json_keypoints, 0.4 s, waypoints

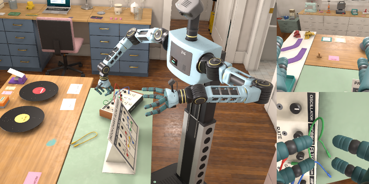R 371 -497 128, 0 0 -100, 58 -81 0, 23, tips 19 -20 109, 19 20 109, -19 20 109, -19 -19 109. L 544 329 631, 88 -45 -15, -45 -89 0, 112, tips 19 66 131, 19 -66 131, -19 -66 131, -19 66 131. Base. Camera 1134 1234 1374, -43 -72 -54, -86 50 2
{"right": {"points": [371.2, -496.4, 248.4, 358.2, -479.2, 128.4, 383.4, -514.3, 128.4], "thumb": [18.6, -19.8, 109.2], "index": [18.6, 19.6, 109.4], "middle": [-18.6, 19.8, 109.1], "ring": [-18.6, -19.5, 109.0]}, "left": {"points": [438.5, 382.7, 648.8, 514.2, 270.1, 630.8, 574.1, 387.4, 630.4], "thumb": [18.6, 66.1, 131.1], "index": [18.6, -66.1, 131.0], "middle": [-18.6, -66.1, 131.0], "ring": [-18.6, 66.1, 131.0]}, "base": [0.0, 0.0, 0.000]}

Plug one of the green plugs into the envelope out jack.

{"right": {"points": [368.7, -498.2, 238.3, 358.9, -484.1, 118.4, 377.5, -511.1, 118.2], "thumb": [18.6, -16.8, 107.2], "index": [18.6, 14.1, 106.9], "middle": [-18.6, 15.3, 106.6], "ring": [-18.6, -15.0, 106.5]}, "left": {"points": [438.6, 382.8, 648.8, 514.3, 270.1, 630.9, 574.2, 387.4, 630.3]}}
